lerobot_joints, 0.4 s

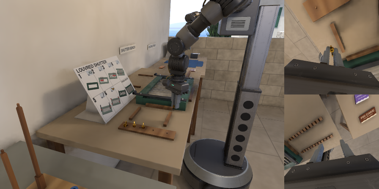R joints 96 75 -111 120 -76 -6 -29, 371 -472 240, 0 0 -100, -29 -96 0, 54. L joints 70 82 -115 99 -46 -9 -25, 302 584 90, 0 0 -100, 78 -63 0, 13. Torso joints 943. Base. Camera 188 1357 446, 32 -87 -37, -94 -34 0
{"right_j1.pos": 96.3, "right_j2.pos": 75.0, "right_j3.pos": -110.5, "right_j4.pos": 120.3, "right_j5.pos": -76.4, "right_j6.pos": -5.9, "right_j7.pos": -28.8, "right_grip.pos": 49, "left_j1.pos": 70.1, "left_j2.pos": 82.1, "left_j3.pos": -115.0, "left_j4.pos": 99.2, "left_j5.pos": -45.8, "left_j6.pos": -9.3, "left_j7.pos": -24.9, "left_grip.pos": 12, "t1.pos": 943.4, "forward.pos": 0.0, "left.pos": 0.0, "turn_left.pos": 0.0}

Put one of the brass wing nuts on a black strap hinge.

{"right_j1.pos": 96.4, "right_j2.pos": 75.0, "right_j3.pos": -110.5, "right_j4.pos": 120.3, "right_j5.pos": -76.5, "right_j6.pos": -5.8, "right_j7.pos": -28.7, "right_grip.pos": 49, "left_j1.pos": 76.0, "left_j2.pos": 78.9, "left_j3.pos": -117.4, "left_j4.pos": 118.7, "left_j5.pos": -53.9, "left_j6.pos": -20.8, "left_j7.pos": -9.2, "left_grip.pos": 0, "t1.pos": 942.6, "forward.pos": 0.0, "left.pos": 0.0, "turn_left.pos": 0.0}
